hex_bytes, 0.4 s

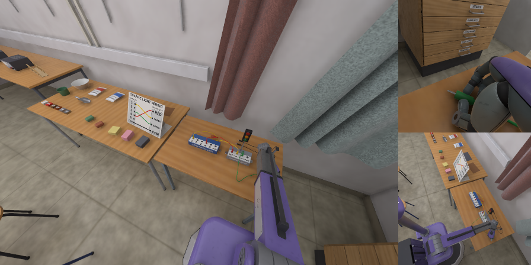R 558 930 425, 40 92 4, 18 -3 -98, 0, tips 18 35 103, 19 58 104, 6 33 80, -9 29 72, -17 31 64. Base. Head 23 49. Camera 927, 0 75 66, 100 0 0

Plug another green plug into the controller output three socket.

82C8067B0800800800FFF8008008008008008008017FF7F48028017F4800800800800800800800800
